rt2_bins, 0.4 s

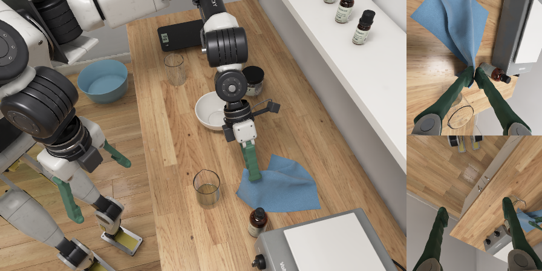R 434 17 274, 0 0 -100, 0 100 0, 124. L 649 287 102, 45 -29 -84, 57 -63 52, 2. Camera 792 -105 828, -36 48 -80, 85 53 -6

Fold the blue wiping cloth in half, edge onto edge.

0 128 128 128 128 128 128 0 97 143 106 146 125 136 255
